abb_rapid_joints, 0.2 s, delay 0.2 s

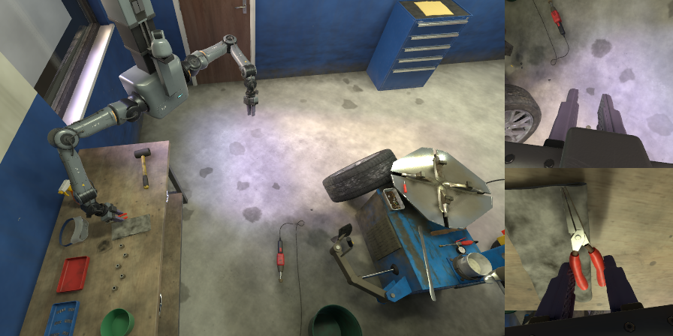R joints 0 110 -65 90 -15 35 35, 219 -665 215, 15 26 -95, -86 51 0, 36. L joints 53 89 -62 121 -59 4 28, 408 376 323, 27 -32 -91, -96 0 -28, 26. Torso joints 544. Base. Camera 1169 -659 1571, -32 44 -84, 81 59 0
T_ROB_R: MoveAbsJ [0.0,109.5,-64.9,89.5,-14.7,34.6,35.2], vmax, fine, tool0;
T_ROB_R: g_MoveTo 35.8;
T_ROB_L: MoveAbsJ [53.4,89.3,-62.2,120.7,-59.3,3.6,28.1], vmax, fine, tool0;
T_ROB_L: g_MoveTo 26.3;
Set_torso [544.5];
Set_base [0.0,0.0,0.0];

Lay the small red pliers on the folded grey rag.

T_ROB_R: MoveAbsJ [-1.5,102.2,-55.0,80.5,-23.3,34.0,38.5], vmax, fine, tool0;
T_ROB_R: g_MoveTo 0.7;
